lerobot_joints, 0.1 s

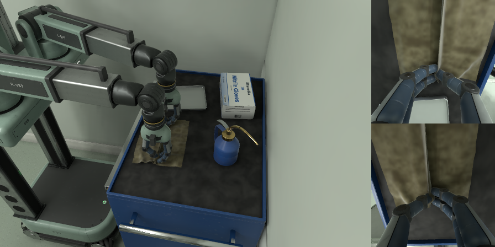R joints 6 92 152 0 -91 -9, 621 -232 18, 1 0 -100, 100 5 1, 0, tips 0 -9 146, 12 3 147, -12 4 147. L joints -22 92 185 0 -91 25, 615 -56 16, 2 0 -100, -100 -5 -2, 0, tips 0 14 144, 12 1 146, -12 -1 145. Torso joints 692. Camera 821 -793 733, -14 71 -69, 98 19 0
{"right_j1.pos": 6.2, "right_j2.pos": 92.1, "right_j3.pos": 152.1, "right_j4.pos": 0.1, "right_j5.pos": -91.4, "right_j6.pos": -9.0, "right_grip.pos": 0, "right_thumb_x.pos": 0.0, "right_thumb_y.pos": -8.5, "right_thumb_z.pos": 146.1, "right_index_x.pos": 11.5, "right_index_y.pos": 3.2, "right_index_z.pos": 147.4, "right_middle_x.pos": -11.5, "right_middle_y.pos": 4.3, "right_middle_z.pos": 147.5, "left_j1.pos": -21.9, "left_j2.pos": 91.8, "left_j3.pos": 185.1, "left_j4.pos": -0.2, "left_j5.pos": -90.9, "left_j6.pos": 24.5, "left_grip.pos": 0, "left_thumb_x.pos": 0.0, "left_thumb_y.pos": 13.8, "left_thumb_z.pos": 144.0, "left_index_x.pos": 11.5, "left_index_y.pos": 1.4, "left_index_z.pos": 145.8, "left_middle_x.pos": -11.5, "left_middle_y.pos": -1.1, "left_middle_z.pos": 145.2, "t1.pos": 691.6}

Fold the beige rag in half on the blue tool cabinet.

{"right_j1.pos": 6.3, "right_j2.pos": 92.6, "right_j3.pos": 150.3, "right_j4.pos": 0.2, "right_j5.pos": -91.4, "right_j6.pos": -8.6, "right_grip.pos": 0, "right_thumb_x.pos": 0.0, "right_thumb_y.pos": 8.3, "right_thumb_z.pos": 138.1, "right_index_x.pos": 11.5, "right_index_y.pos": -10.5, "right_index_z.pos": 140.5, "right_middle_x.pos": -11.5, "right_middle_y.pos": -9.5, "right_middle_z.pos": 140.5, "left_j1.pos": -21.9, "left_j2.pos": 92.4, "left_j3.pos": 183.1, "left_j4.pos": -0.4, "left_j5.pos": -91.1, "left_j6.pos": 24.1, "left_grip.pos": 0, "left_thumb_x.pos": 0.0, "left_thumb_y.pos": 1.8, "left_thumb_z.pos": 139.4, "left_index_x.pos": 11.5, "left_index_y.pos": 10.8, "left_index_z.pos": 141.1, "left_middle_x.pos": -11.5, "left_middle_y.pos": 7.0, "left_middle_z.pos": 141.7, "t1.pos": 691.5}
